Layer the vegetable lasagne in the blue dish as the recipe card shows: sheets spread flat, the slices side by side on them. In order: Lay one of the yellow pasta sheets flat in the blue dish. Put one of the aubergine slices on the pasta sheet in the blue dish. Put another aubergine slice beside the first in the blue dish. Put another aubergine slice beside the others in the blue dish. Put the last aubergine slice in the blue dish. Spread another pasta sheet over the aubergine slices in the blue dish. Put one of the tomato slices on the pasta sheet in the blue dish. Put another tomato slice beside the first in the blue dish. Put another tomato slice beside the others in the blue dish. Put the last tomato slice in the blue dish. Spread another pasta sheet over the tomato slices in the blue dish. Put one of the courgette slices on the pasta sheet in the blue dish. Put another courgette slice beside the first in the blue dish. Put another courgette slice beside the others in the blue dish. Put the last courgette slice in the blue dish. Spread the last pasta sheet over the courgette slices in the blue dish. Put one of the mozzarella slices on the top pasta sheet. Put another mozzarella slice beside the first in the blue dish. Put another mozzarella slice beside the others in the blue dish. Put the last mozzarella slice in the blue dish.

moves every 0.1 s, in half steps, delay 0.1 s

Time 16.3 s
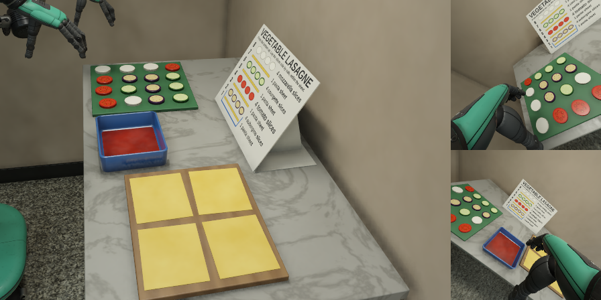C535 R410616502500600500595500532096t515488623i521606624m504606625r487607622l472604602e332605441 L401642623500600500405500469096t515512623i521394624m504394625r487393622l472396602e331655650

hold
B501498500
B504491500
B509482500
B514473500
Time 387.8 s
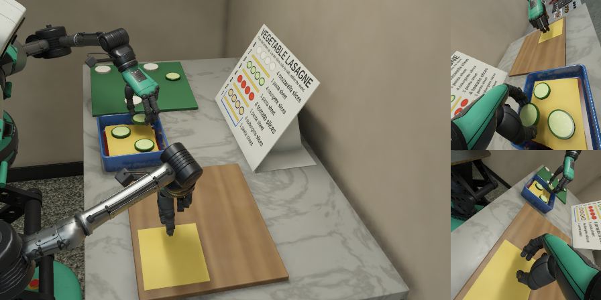C535 R484678427504599483478517596027t515525625i524568625m506568625r490541566l479539560e425641365 L453675529501600500420501560048t515485624i524423625m506422625r490459561l479460555e374651599

L499538496
L502522499
hold
hold
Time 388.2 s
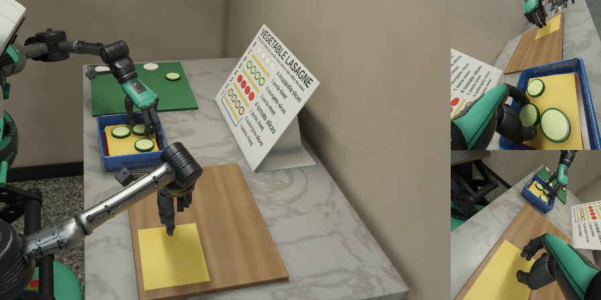C535 R484678427504599483478517596027t515525625i524568625m506568625r490541566l479539560e425641365 L453682528501600499420501560048t514485624i524423625m506422625r490458560l479460554e373654599

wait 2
L500502500
L501504502
L501506502
L501504502
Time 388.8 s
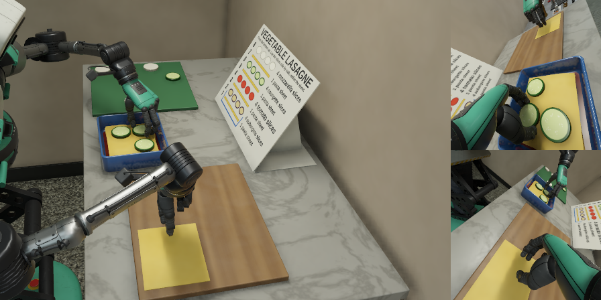C535 R484678427504599483478517596027t515525625i524568625m506568625r490541566l479539560e425641365 L453683529501600499420501560048t514485624i524423625m506422625r490458560l479460554e373654599

L501504502
L501504502
L500506500
L500498500
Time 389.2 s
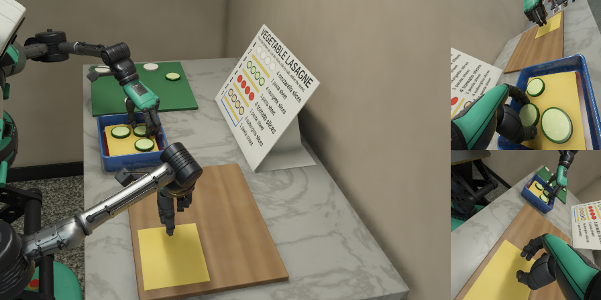C535 R484678427504599483478517596027t515525625i524568625m506568625r490541566l479539560e425641365 L454684529501600499420501560047t514485624i524423625m506421625r490458560l479460554e373655599

hold
hold
hold
hold
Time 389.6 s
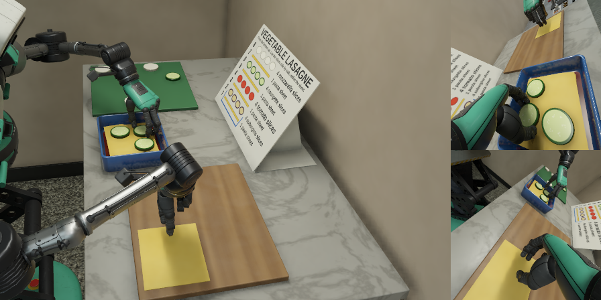C535 R484678427504599483478517596027t515525625i524568625m506568625r490541566l479539560e425641365 L454684529501600499420501560047t514485624i524423625m506421625r490458560l479460554e373655599

hold
hold
hold
hold
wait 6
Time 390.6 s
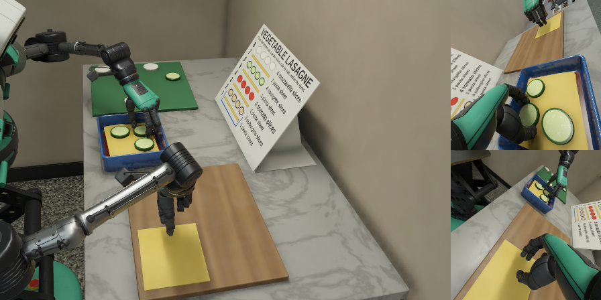C535 R484678427504599483478517596027t515525625i524568625m506568625r490541566l479539560e425641365 L454684529501600499420501560047t514485624i524423625m506421625r490458560l479460554e373655599

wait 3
L497496500
L497492500
L496492498
L496494498
L497498500
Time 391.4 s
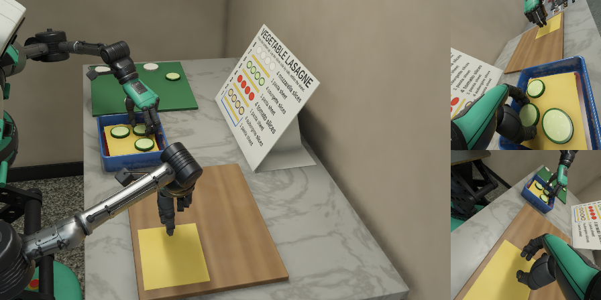C535 R484678427504599483478517596027t515525625i524568625m506568625r490541566l479539560e425641365 L453683529501600499420501560048t514485624i524423625m506421625r490458560l479460554e373654599

hold
L498500501
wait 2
L500500500
L500502500
hold
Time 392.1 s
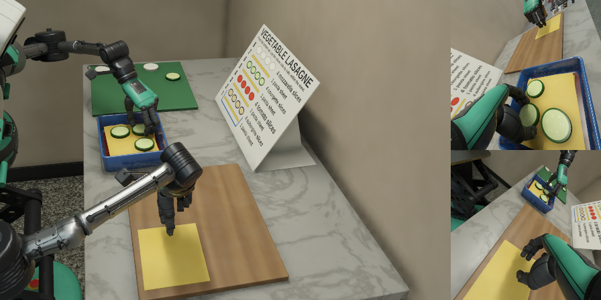C535 R484678427504599483478517596027t515525625i524568625m506568625r490541566l479539560e425641365 L453683529501600499420501560048t514485624i524423625m506421625r490458560l479460554e372654599

L499504498
hold
L500504500
hold
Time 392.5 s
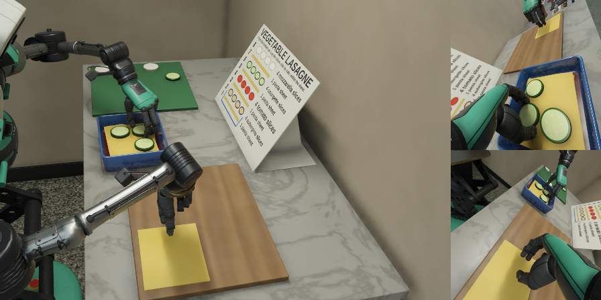C535 R484678427504599483478517596027t515525625i524568625m506568625r490541566l479539560e425641365 L453683529501600500420501560048t514485624i524423625m506421625r490458560l479460554e372655599

L501504502
L500504500
L500498500
L499498498
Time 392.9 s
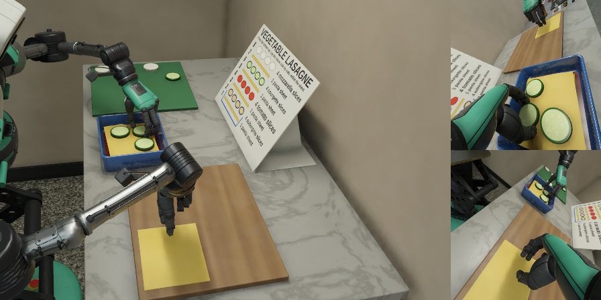C535 R484678427504599483478517596027t515525625i524568625m506568625r490541566l479539560e425641365 L453684529501600499420501560047t514485624i524423625m506421625r490458560l479460554e372655599

hold
hold
hold
hold
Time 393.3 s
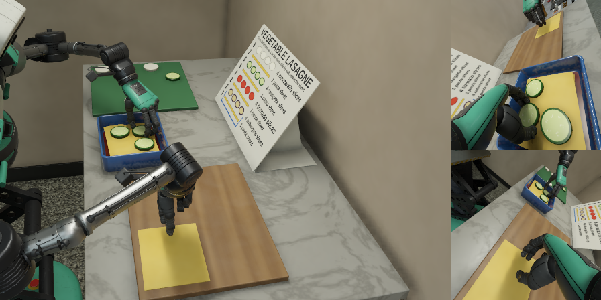C535 R484678427504599483478517596027t515525625i524568625m506568625r490541566l479539560e425641365 L453684529501600499420501560047t514485624i524423625m506421625r490458560l479460554e372655599

hold
Lt501496500
Lt500499500i500501500m500501500
L498500501t500501500i500499500m500499500
Lt500501500i500498500m500498500
Lt500502500i500498500m500498500
Lt500503500i500497500m500498500
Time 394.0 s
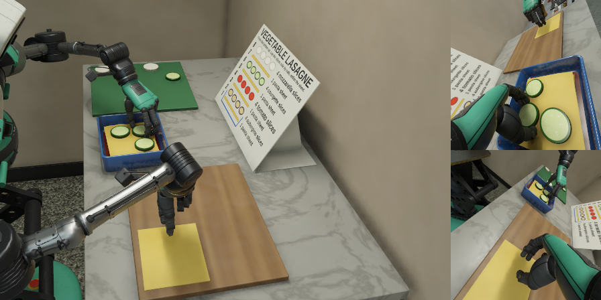C535 R484678427504599483478517596027t515525625i524568625m506568625r490541566l479539560e425641365 L453684529501600499420501560051t514486624i524421625m506420625r490458560l479460554e372655599

Lt500505500i500495500m500496500r500500501l500500501
Lr500500502l500501502
Lt501502500l501502503
Lt501501500r500500502l501502503
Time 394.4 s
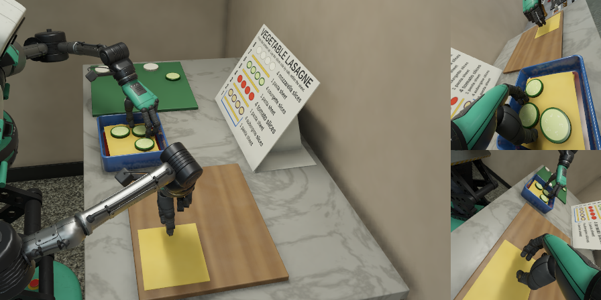C535 R484678427504599483478517596027t515525625i524568625m506568625r490541566l479539560e425641365 L453684529501600499420501560059t514491624i524416625m506416625r490458561l478460555e372655599

L500498500r499500502l500500502
Ll500500502
Lr500500502
L500496500
L499492498l500499501
Lr500501501
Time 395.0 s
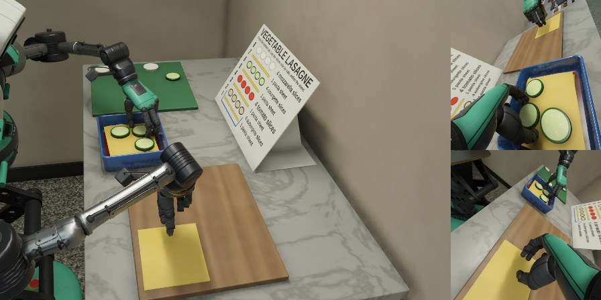C535 R484678427504599483478517596027t515525625i524568625m506568625r490541566l479539560e425641365 L453683529501600499420501560060t515491624i524416625m506415625r490458564l479462559e372655599

hold
Lr500501501
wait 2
L500488500t500501500i500498500m500499500
L500476500
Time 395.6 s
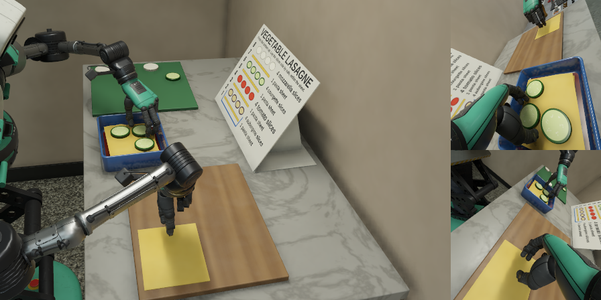C535 R484678427504599483478517596027t515525625i524568625m506568625r490541566l479539560e425641365 L453683528501600499420501560060t515491624i524416625m506415625r490460566l479461560e372655599

L498456501m500499500
L498442507
L502434527500496500500
L507440550500492500500
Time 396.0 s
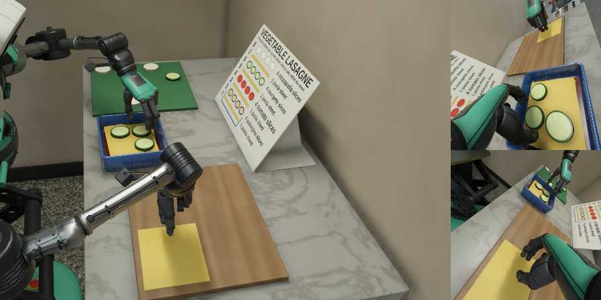C535 R484678427504599483478517596027t515525625i524568625m506568625r490541566l479539560e425641365 L453675529501600499420501560062t515492624i524414625m506415625r490460566l479461560e374652599

L509464574500490500500
L511488589500488500500
L513500594501488502500
L514500592501488502500
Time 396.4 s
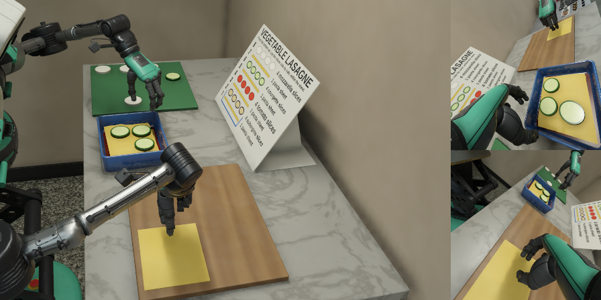C535 R484678427504599483478517596027t515525625i524568625m506568625r490541566l479539560e425641365 L454667542501600499416501555062t515492624i524414625m506414625r490460566l479461560e369649601

L512502590500488500500
L510504590500486500500e467490508
L509504596502486499500e471488507
L512502599502486499500
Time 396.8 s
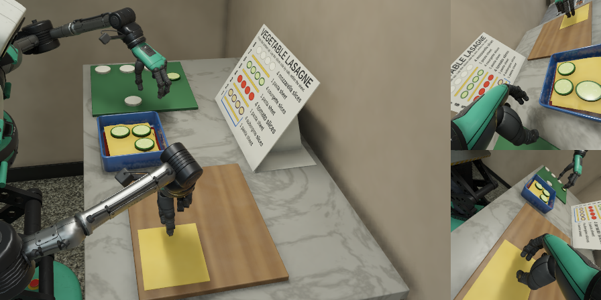C535 R484678427504599483478517596027t515525625i524568625m506568625r490541566l479539560e425641365 L457668563500600499411501546062t515492624i524414625m506414625r490460566l479461560e361647603

L513500600500488500500
L516498600501488502500
L515500599501488502500
L516504597502486499500
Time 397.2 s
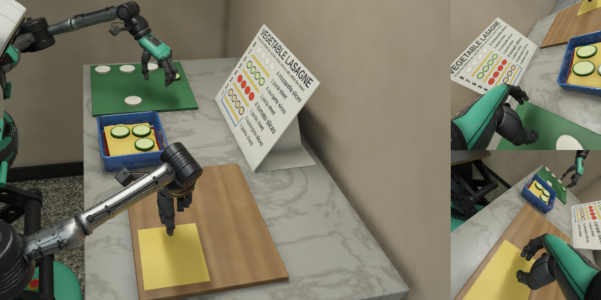C535 R484678427504599483478517596027t515525625i524568625m506568625r490541566l479539560e425641365 L460668583500600500408500538062t515492624i524414625m506414625r490460566l479461560e360647603

L513506597502486499500
L513506597502486499500
L513502597501486502500
L513500597501486502500e526492496
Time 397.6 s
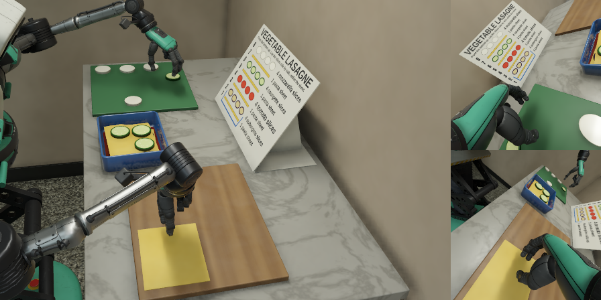C535 R484678427504599483478517596027t515525625i524568625m506568625r490541566l479539560e425641365 L462669601501600500405501530062t515492624i524414625m506414625r490460566l479461560e361648603

L516500597502488499500e532490494
L516506595502488499500e535492491
L513528582502488499500
L508554564503490500500
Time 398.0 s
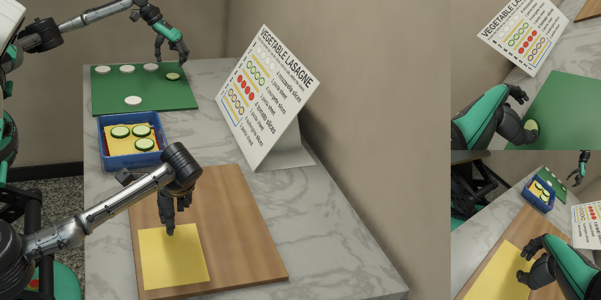C535 R484678427504599483478517596027t515525625i524568625m506568625r490541566l479539560e424641365 L466669620500600500402501522062t515492624i524414625m506414625r490460566l479461560e368646601

L504564539503494500500
L502560514
L498546501
L497530500
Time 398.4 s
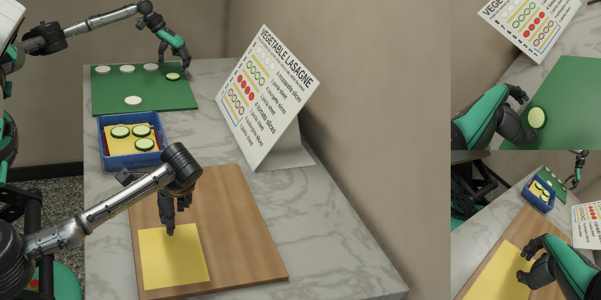C535 R484678427504599483478517596027t515525625i524568625m506568625r490541566l479539560e425641365 L467682629500600500402500517062t515492624i524414625m506414625r490460566l479461560e370650600

L498514501
L500504500
hold
hold
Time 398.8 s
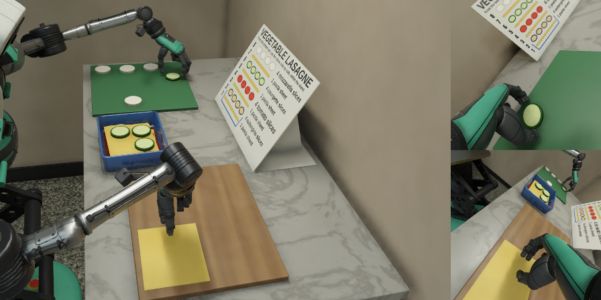C535 R484678427504599483478517596027t515525625i524568625m506568625r490541566l479539560e425641365 L467685629500600501402500517062t515492624i524414625m506414625r490460566l479461560e369651600

hold
L500502500
L503506500
L504510499
L502510499
L499508498
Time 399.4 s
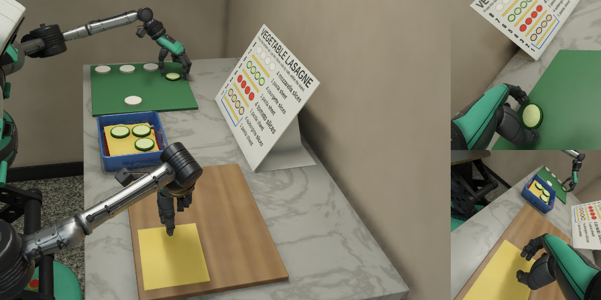C535 R484678427504599483478517596027t515525625i524568625m506568625r490541566l479539560e425641365 L467686629500600501401500517062t515492624i524414625m506414625r490460566l479461560e370651600

L497506500
L498506501
L500506500
L500506500
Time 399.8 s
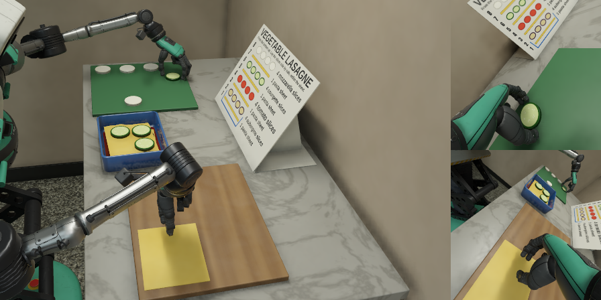C535 R484678427504599483478517596027t515525625i524568625m506568625r490541566l479539560e425641365 L467688629500600501402500517062t515492624i524414625m506414625r490460566l479461560e369652600

L500500500
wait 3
Lm500499501
hold
L499500498t500497500i500504500m500503500
Lt500495500i500506500m500505500
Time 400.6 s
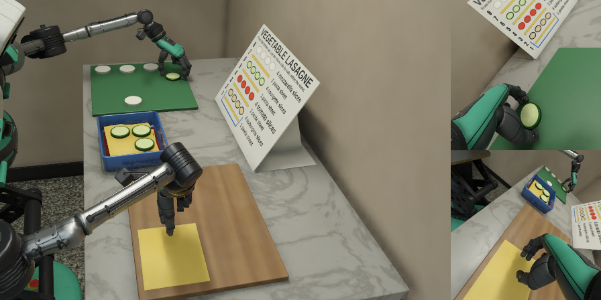C535 R484678427504599483478517596027t515525625i524568625m506568625r490541566l479539560e425641365 L467688629500600501402500517062t515492624i524414625m506414625r490460566l479461560e369652600

Li500506500
Lt500496500i500505500m500505500
Lt500496500i500505500m500505500
Lt500496500i500505500m500505500
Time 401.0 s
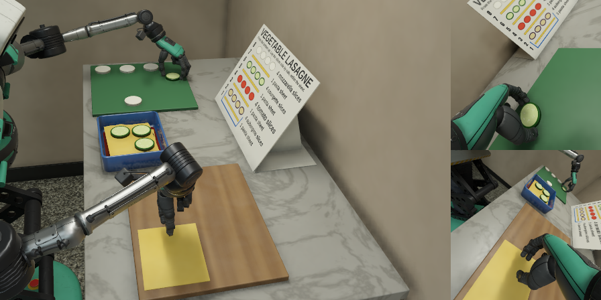C535 R484678427504599483478517596027t515525625i524568625m506568625r490541566l479539560e425641365 L467688629500600501402500517052t515488624i524421625m506420625r490460566l479461560e369652600

Lt500501500i499500500m500505500
Li500499500m500502500
Lt500495500i500502500r500500499l500500499
Lt501493500i500503500r500500497l500500497
hold
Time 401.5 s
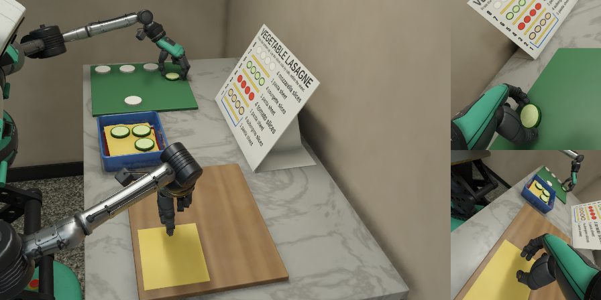C535 R484678427504599483478517596027t515525625i524568625m506568625r490541566l479539560e425641365 L467688629500600501402500517050t515488625i524422625m506424625r490460566l479461559e369652600

L500498500t500494499m500502499r500500497l501500497
L500488500i500503499m500503499r500500497
L501474502r500499498l500499498
L500454500
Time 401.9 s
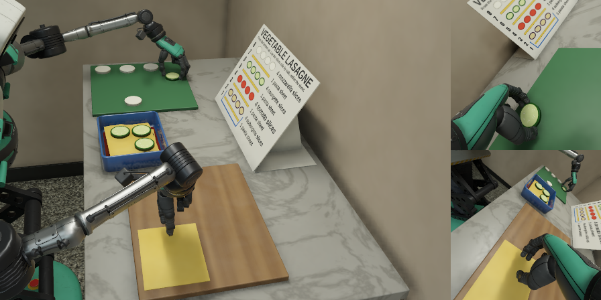C535 R484678427504599483478517596027t515525625i524568625m506568625r490541566l479539560e425641365 L467687629500600501402500517048t515487624i524423625m506423625r490460562l479461556e369652600

L499436498
L496420493
L493418480500502500500
L489436451500504500500
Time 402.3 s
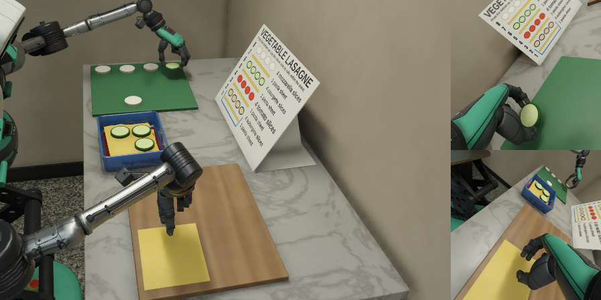C535 R484678427504599483478517596027t515525625i524568625m506568625r490541566l479539560e425641365 L467676629500600501402500517048t515487624i524423625m506424625r490459561l478460555e370648600

L484462427500506500500
L480486411498508501500
L481496408498510501500
L484500405497510500500e466498506
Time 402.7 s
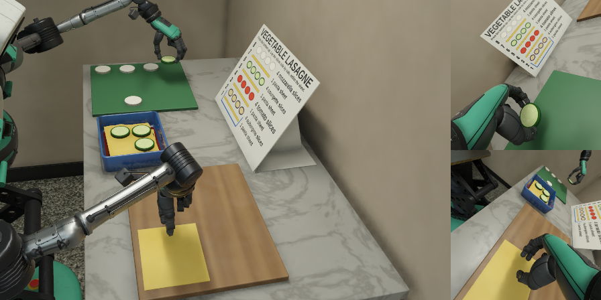C535 R484678427504599483478517596027t515525625i524568625m506568625r490541566l479539560e425641365 L464667616500600501402500521048t515487624i524423625m506424625r490459561l478460555e365647602

L485498404497508500500e470494505
L481496402498508501500
L478498402498510501500
L480498404500510500500
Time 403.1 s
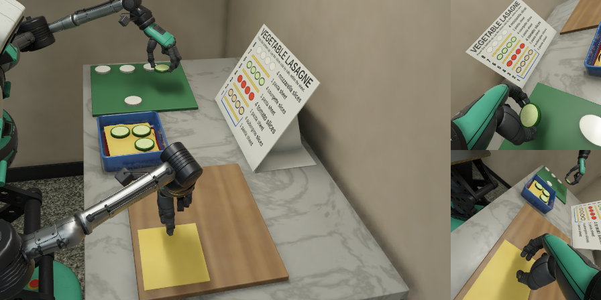C535 R484678427504599483478517596027t515525625i524568625m506568625r490541566l479539560e425640365 L460667597500600501404500527048t515487624i524423625m506424625r490459561l478460555e359646603

L481502408499508498500
L480502411497508500500
L480502411498508501500
L485500410498510501500
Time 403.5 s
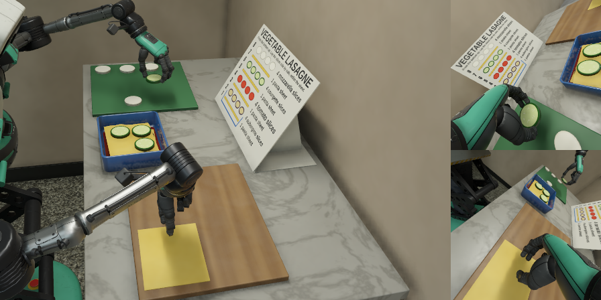C535 R484678427504599483478517596027t515525625i524568625m506568625r490541566l479539560e425640365 L456667576501600500406501533048t515487624i524423625m506424625r490459561l478460555e357647603

L486502408498510501500
L484500405498510501500
L480498404500508500500e521500497
L480498404499508498500e526498496
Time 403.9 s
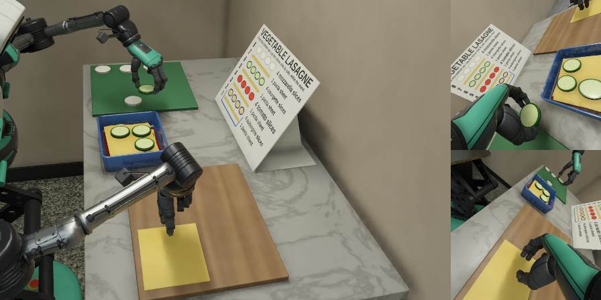C535 R484678427504599483478517596027t515525625i524568625m506568625r490541566l479539560e425640365 L453667560500600500408500539048t515486624i524423625m506424625r490459561l478460555e359648603

L479498406499508498500
L479498406498510501500
L478496408500510500500
L478500405498508501500t501495500r500500499
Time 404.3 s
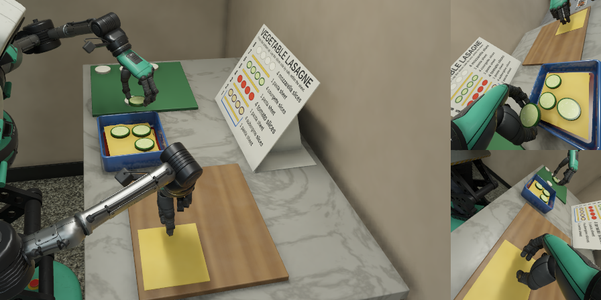C535 R484678427504599483478517596027t515525625i524568625m506568625r490541566l479539560e425641365 L449667541501600500410500544048t515486624i524423625m506424625r490459561l478460555e366648602

L482502404500508500500
L484502405500508500500
L485504407499510498500
L484522415497508500500e551508474
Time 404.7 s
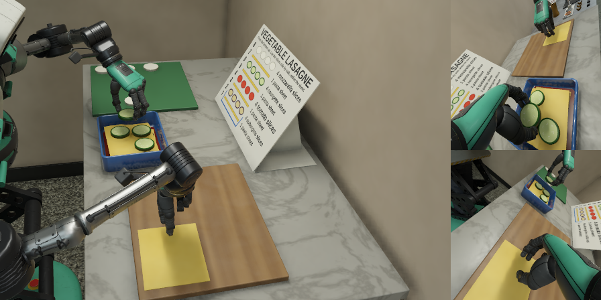C535 R484678427504599483478517596027t515525625i524568625m506568625r490541566l479539560e425641365 L445667521500600500413500549048t515486624i524423625m506424625r490459560l478460554e377650598

L486540430498506501500
L491556460500504500500
L497558487
L498546504
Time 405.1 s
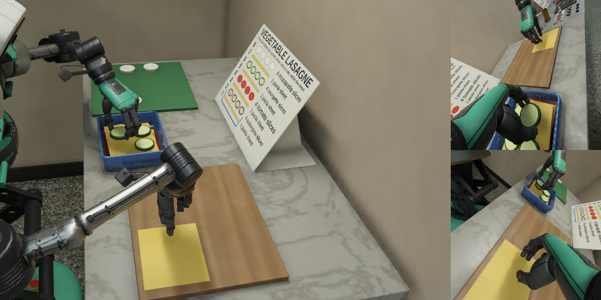C535 R484678427504599483478517596027t515525625i524568625m506568625r490541566l479539560e425641365 L443674507500600500415500553048t515486624i524423625m506424625r490459560l478460554e386653593

L498528504
L498512501
hold
L500500500
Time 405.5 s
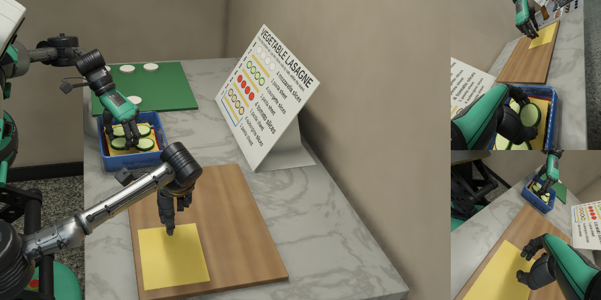C535 R484678427504599483478517596027t515525625i524568625m506568625r490541566l479539560e425641365 L443681508500600499415501553048t515486624i524423625m506424625r490459560l478460554e383656594

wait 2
L500500500
L500502500
L500504500
L498506501
